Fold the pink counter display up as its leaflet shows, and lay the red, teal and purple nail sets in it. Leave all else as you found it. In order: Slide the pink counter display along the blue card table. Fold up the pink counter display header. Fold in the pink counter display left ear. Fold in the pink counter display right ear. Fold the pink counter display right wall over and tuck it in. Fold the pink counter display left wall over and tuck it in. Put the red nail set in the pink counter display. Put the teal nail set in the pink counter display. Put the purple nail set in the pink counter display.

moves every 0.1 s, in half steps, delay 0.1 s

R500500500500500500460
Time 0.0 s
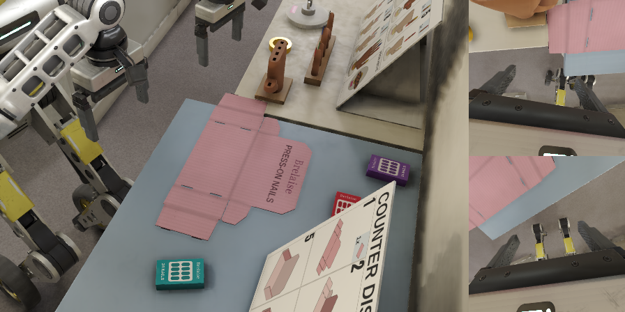C548 R456651404500600500442500419110e407628362 L498665475500600500442500419110e487642539

R510508502499498496460 L503500482500508500500
R524522506494496490460e497490500 L508500454500520500500e517484462
R533532509493494485480e496482501 L513500434500528500500e526472450
R533532509491492484500e496482501 L515498430500530500500e522468445
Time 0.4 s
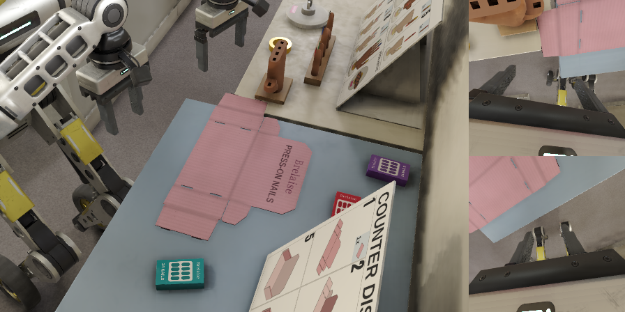C548 R460655405507600497444501417050e406626362 L500665466500600500432500427110e490639532

R532532510491492484500e498486501 L515498430500530500500e516468445
R532532510494492484500e500484503 L513498432499530498500e512466446
R533532509494494484500e501492504 L511500433499530498500e510468447
R532530510491494484500 L511500433500528500500e508474441
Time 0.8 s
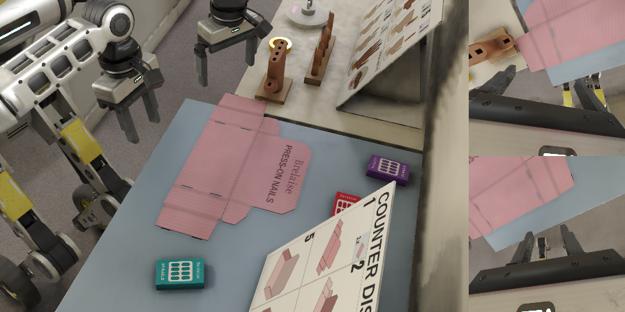C548 R468663407519598492449502414050e406623363 L503665451500600500417500444110e493631519

R532530513491492484500 L514498433500528500500
R532530513494492484500 L516498432499530498500
R533530511494494484500 L517508436499530498500
R533530511491494484500 L518522443500530500500
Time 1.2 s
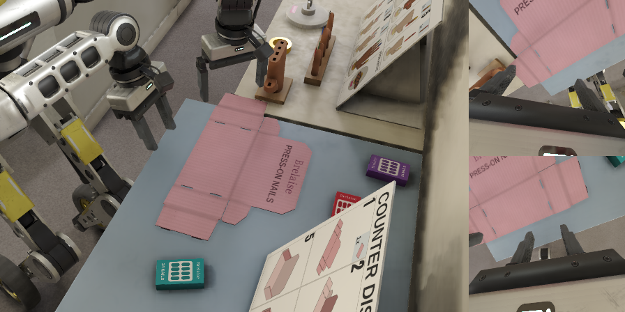C548 R475669410531594487454503411050e409626364 L506665437500600500407500464110e494629505

R533530511491492484500 L517532449500530500500
R533530511491492484500 L517534449499530498500
R532530510493494485500 L518534450499530498500
R532528510493494485500 L518534450499530498500
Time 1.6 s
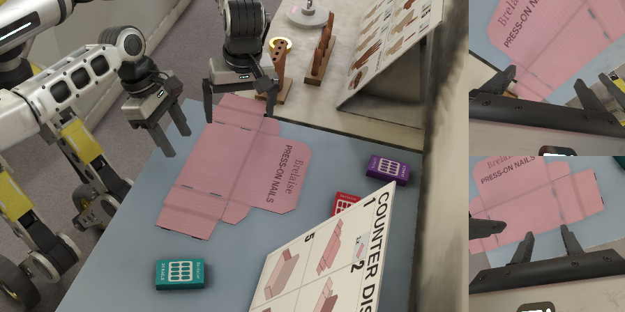C548 R482676412542589483459502409050e411629367 L510672426500600500401500486110e493632494

R533528511493492482500 L518534450500530500500
R532530513493492482500 L517534452500530500500
R532530513491492484500 L517534452499530498500
R532528513491494484500 L518534450499530498500
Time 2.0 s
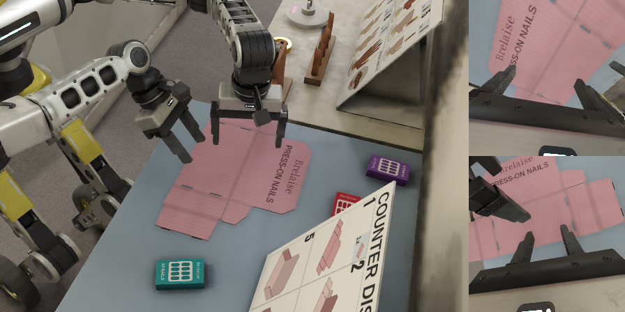C548 R489682415554582481465501406050e414633369 L513680415500600500400500510110e491635482

R530528511493494485500 L519534448500530500500
R532530510493492485500 L517534449500530500500
R524522506495494488500 L513526463499524498500
R510510502498498494500
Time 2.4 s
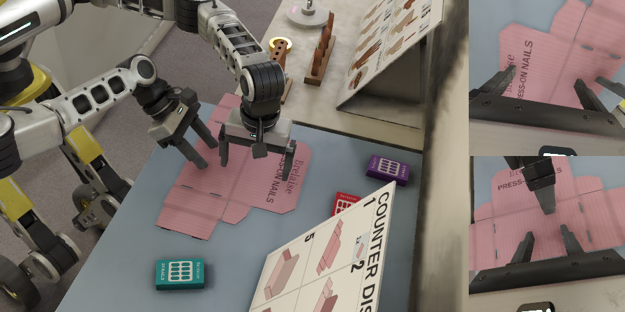C548 R495688417563575480469500405050e416637372 L517687405500600501405499530110e485638469

R501500502
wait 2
R500500500
R500502500
R500504500
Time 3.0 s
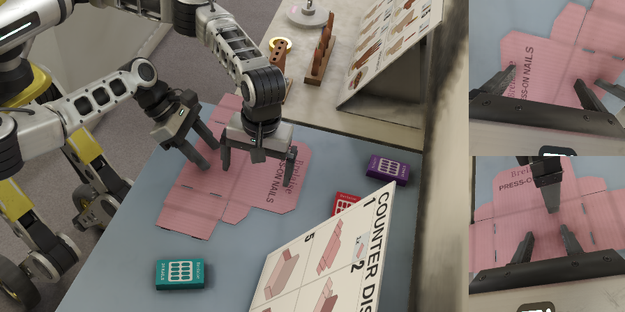C548 R496689417563574479469500405050e416637372 L517687404500600500405500531110e485638469

R500506500
R500506500
R500506500
R500506500
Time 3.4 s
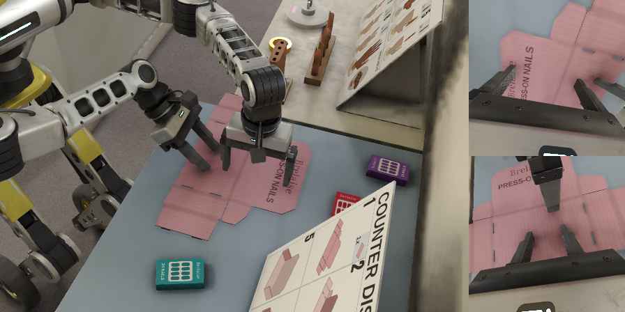C548 R496690417563574479469500405050e417638372 L517687404500600500405500531110e485638469

R500506500
R500508500
R500500500
hold
hold
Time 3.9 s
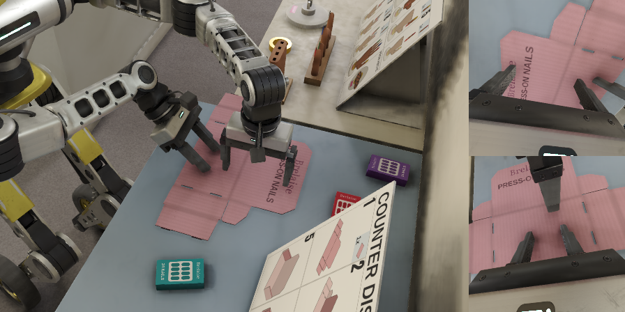C548 R496690417564574479469500405050e417638372 L517687404500600500405500531110e485638469

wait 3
R500502500
R500504500
R499506498
R495508497
R488508495
R481508493
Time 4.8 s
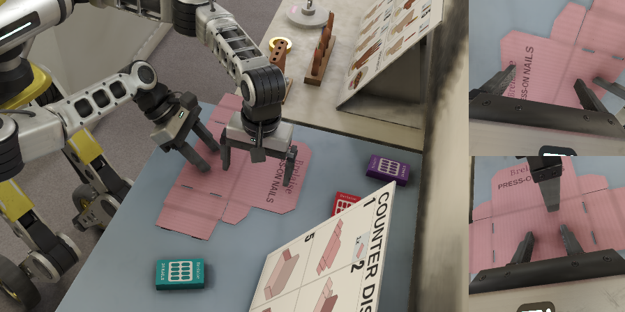C548 R495690417564574479469500405050e416638371 L517687405500600500405500531110e485638469

R477508491
R475510489
R475510489
R475510489
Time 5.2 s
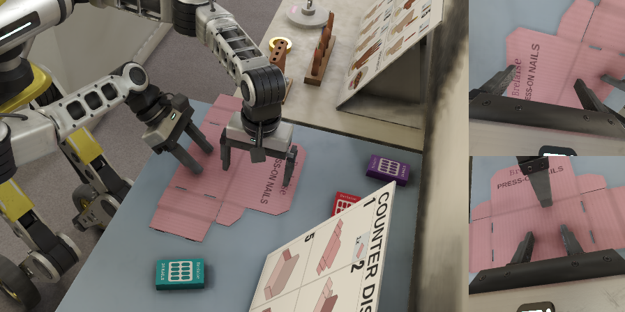C548 R491690415565574479470500405050e414637368 L517687404500600500405500531110e485638469

R474508491
R474508491
R475510489
R478508490
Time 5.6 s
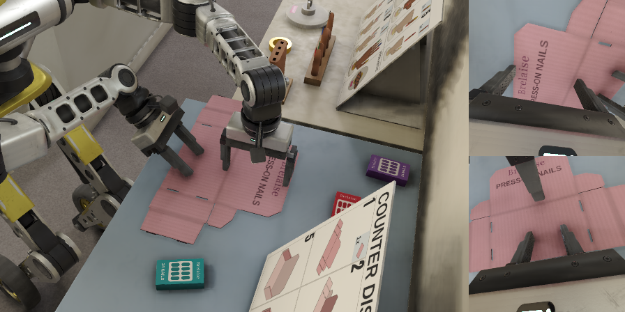C548 R486690413565573479470500405050e411637365 L517687404500600500405500531110e485638469

R479508491
R484508493
R488508495
hold
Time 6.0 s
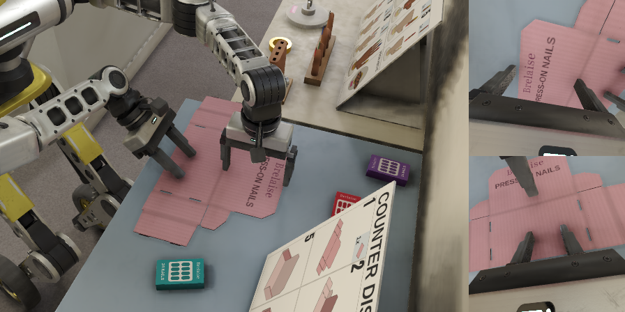C548 R483690412565574479470500405050e409637363 L517687404500600500405500531110e485638469

hold
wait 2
R496512498
R496514498
hold
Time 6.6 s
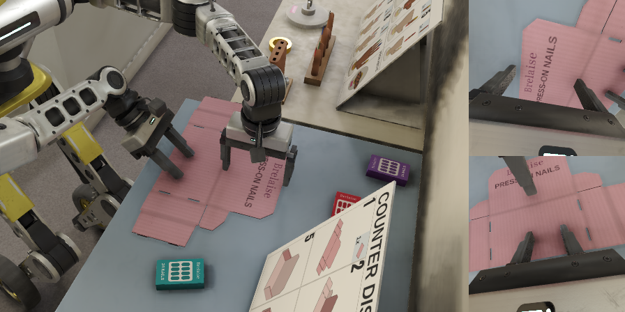C548 R483690412565573479470500405050e409637363 L517687404500600500405500531110e485638469

R496516498
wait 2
L502504499501500502500
L503508500501498504500
L501512502502498506500
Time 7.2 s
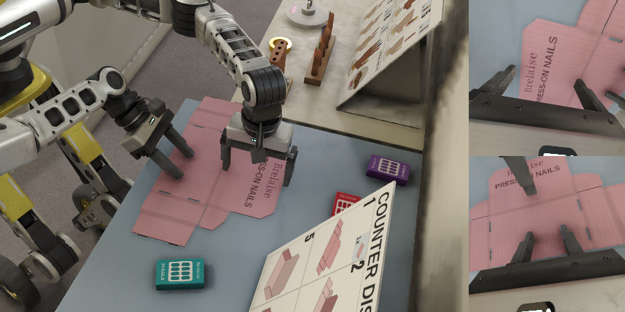C548 R483690412565573479470500405050e409637363 L517688405499600501405499530110e485638468

L501512502501498504500
L502510499501498504500
L503510500501498504500
hold
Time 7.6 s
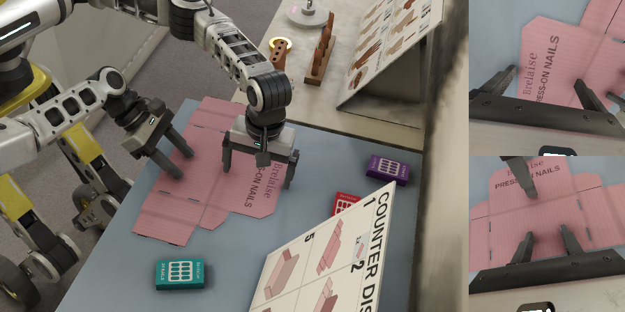C548 R483690412565573479470500405050e409637363 L518690405495600501404495529110e483639466

hold
hold
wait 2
L503502497
hold
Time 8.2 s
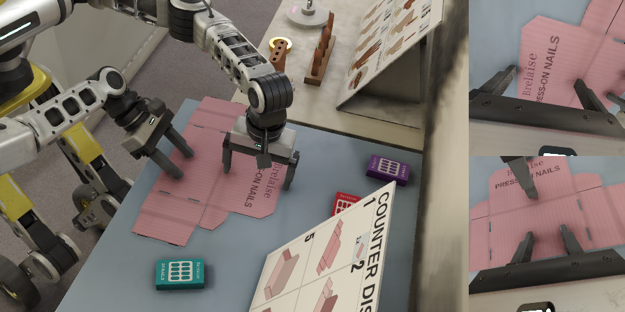C548 R483690412565573479469500405050e409637363 L518690405495600502404495529110e483639465

hold
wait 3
L503502500
hold
L500504500
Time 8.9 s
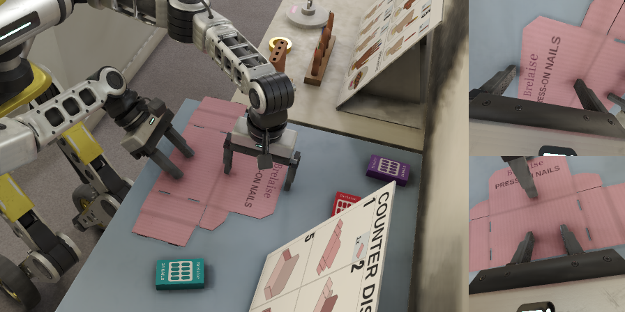C548 R483690412565573479469500405050e409637363 L518690405495600501404495529110e483639465

L499504498
L502504499
L502504499
L500504500
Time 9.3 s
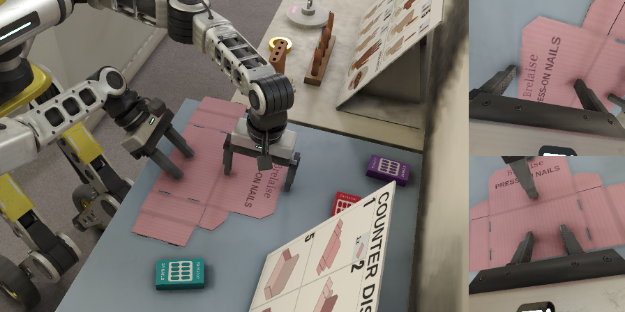C548 R483690412565573479469500405050e409637363 L518691405495600502404495529110e483640465

L500504500
L502504499
hold
L500504500
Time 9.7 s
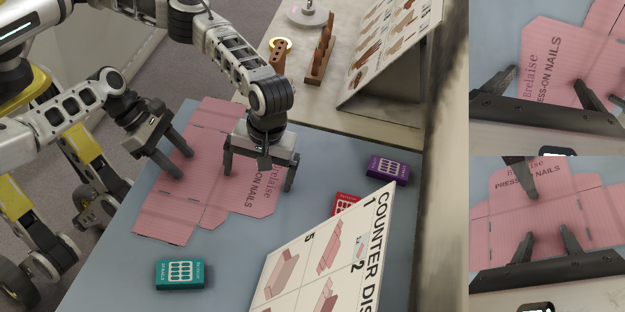C548 R483690412565573479469500405050e409637363 L518691405495600501404495529110e483640465

R497518497
L500506500
hold
L502502499
hold
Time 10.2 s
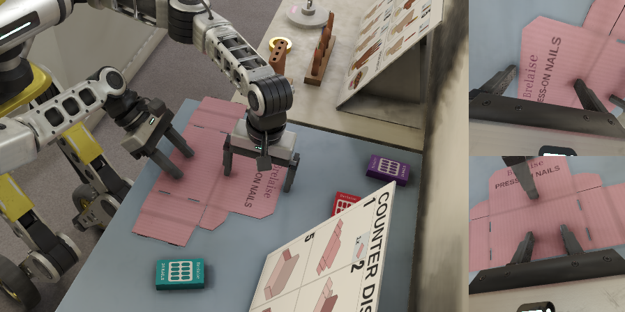C548 R483690412565573479469500405050e409637363 L518691405496600501404496529110e483640465

L500502500
L500502500
hold
hold
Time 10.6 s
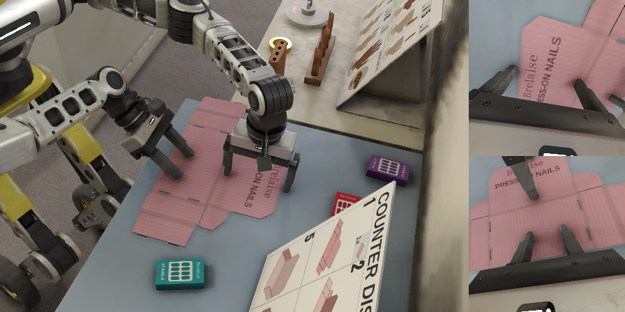C548 R483690412565573479469500405050e409637363 L518691405496600501404495529110e483640465

hold
L500502500
L498502501
L497502503
hold
L497502500
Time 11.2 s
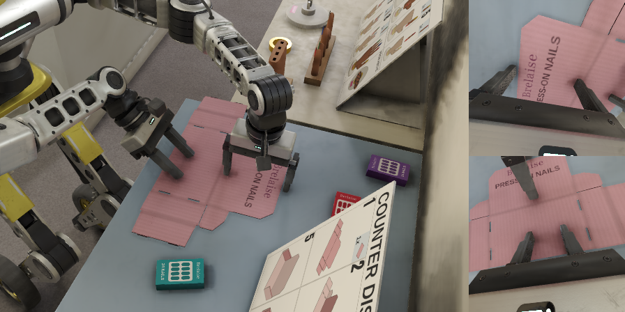C548 R483690412565573479469500405050e409637363 L517691405496600501404495529110e484640466

L497502500
L497502500
hold
L498502501
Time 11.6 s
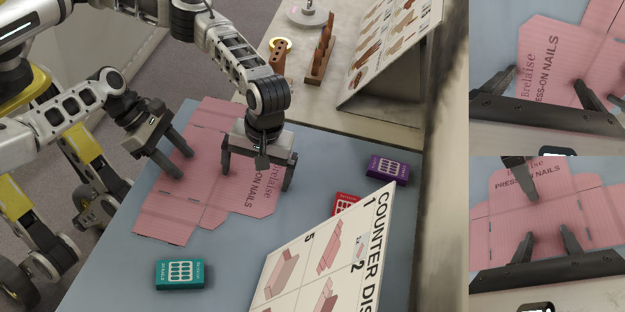C548 R483690412565573479469500405050e409637363 L517691405495600501404495529110e484640467

hold
L497502500
hold
L502502499
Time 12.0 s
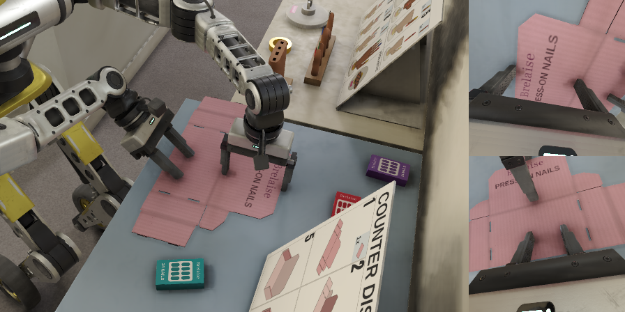C548 R483690412565573479469500405050e409637363 L517691405496600501404496529110e484640468

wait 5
L499502498
R497516497
L497502500
hold
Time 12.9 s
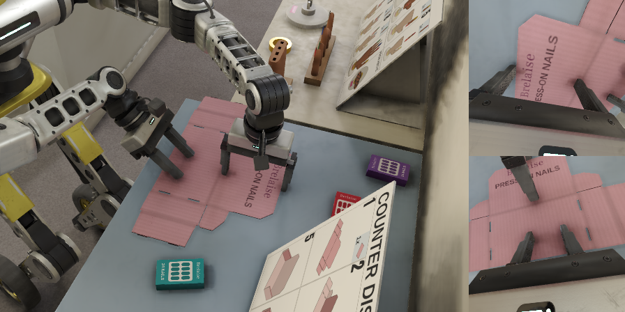C548 R483690412565573479469500405050e409637363 L517691405496600501404495529110e484640467

hold
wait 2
L496502501
hold
L497500500
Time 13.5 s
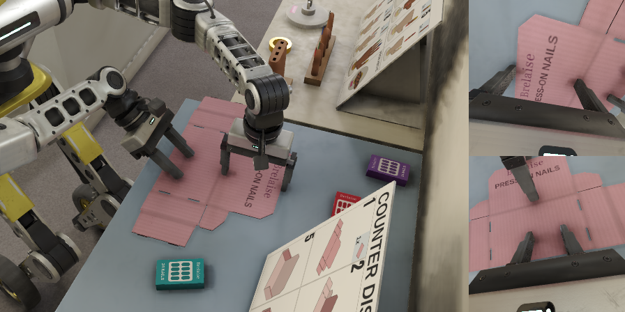C548 R483690412565573479470500405050e409637363 L517691405496600501404496529110e485640468

hold
L497496500
L497494500
L497492500
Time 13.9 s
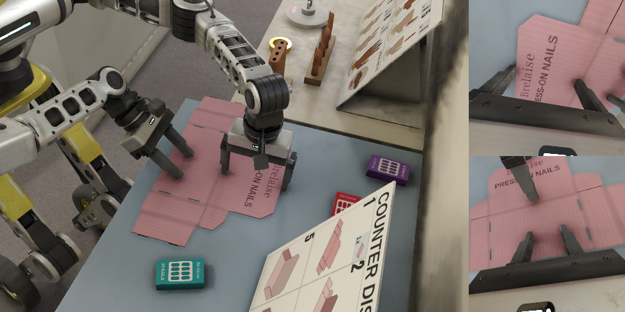C548 R483690412565573479470500405050e409637363 L517691405496600501404496529110e484640468

L496492501
L496490501
L497488500
L500486500
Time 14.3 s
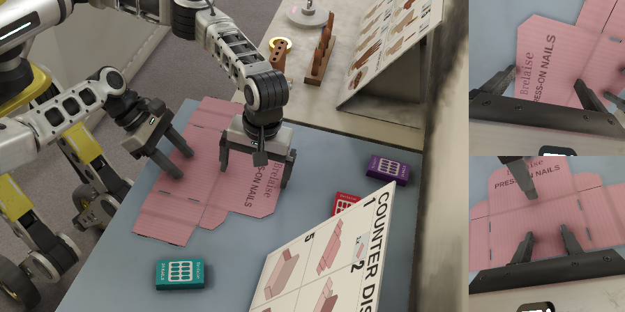C548 R483690412565573479470500405050e409637363 L516689405495600501404495529110e485639468

L497486500
L496484501
L496482501
L493482501
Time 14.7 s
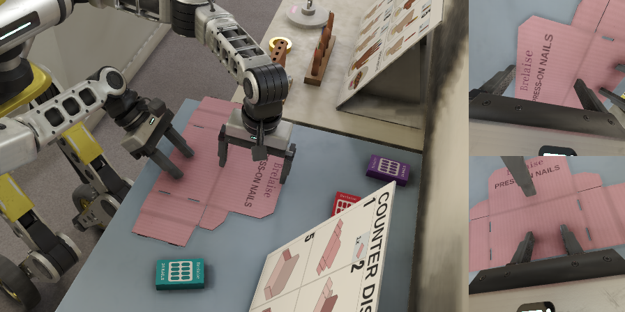C548 R483690412565573479470500405050e409637363 L515685406495600501404495529110e485637468

L493482501
L491482502
L493484504
L496490501
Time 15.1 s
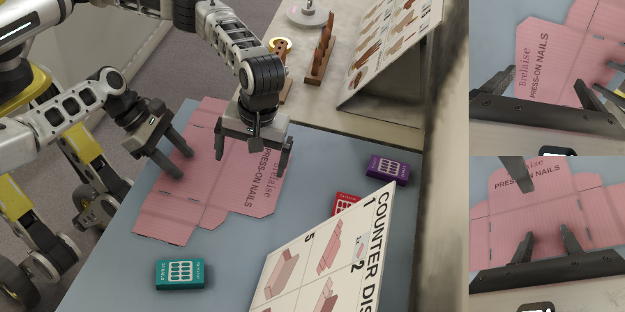C548 R483690412565573479470500405050e409637363 L513681406495600501404495529110e486636470

hold
hold
L500502500
hold
hold
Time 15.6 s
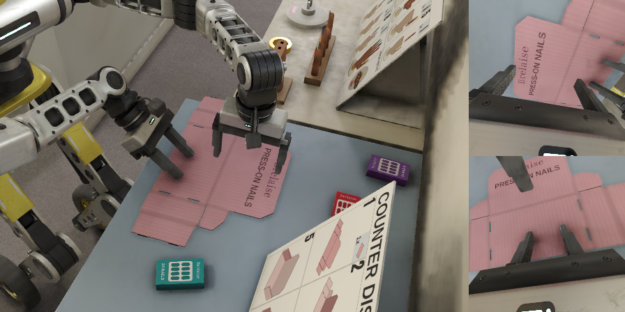C548 R483690412565573479470500405050e409637363 L513680406495600501404495529110e486635470

L512518498
L522536495499500498500
L523546493
L520542493500498497500
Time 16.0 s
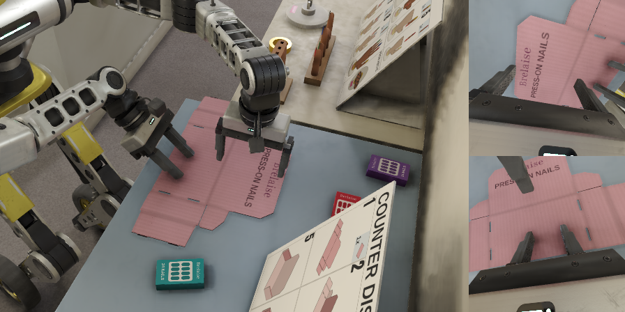C548 R483690412565573479470500405050e409637363 L515684406496600501404496529110e485638468

L513530494
L505518496499500498500
L502512499
L503510500
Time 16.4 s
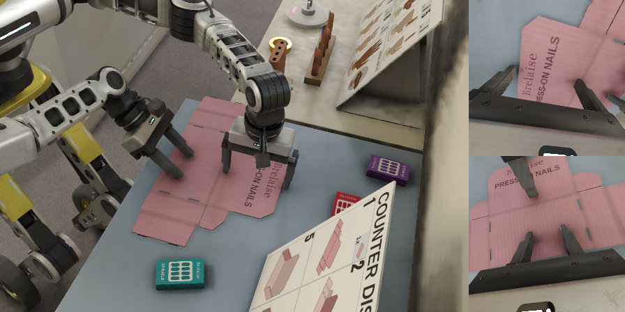C548 R483690412565573479470500405050e409637363 L517690405497600501404497528110e484640467

L502508499
hold
hold
hold
